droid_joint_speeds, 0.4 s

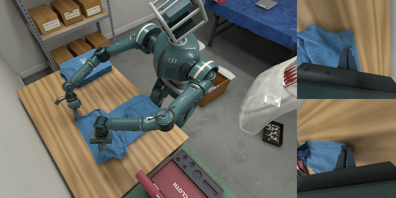R joints 65 36 -73 49 -73 59 0, 631 -240 832, 24 54 -81, 6 -84 -54, 4. L joints 83 9 -95 55 -103 72 -74, 627 61 888, 25 1 -97, 81 -55 20, 2. Torso joints 402. Base. Camera 696 541 1871, -39 -46 -80, -76 65 0

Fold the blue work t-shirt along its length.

[0.00, 0.00, 0.00, 0.00, 0.00, 0.00, 0.00, 0.95, -0.13, -0.53, -0.07, -0.76, -0.01, 0.08, 0.10, 1.00, 0.000, 0.000, 0.000, 0.000]
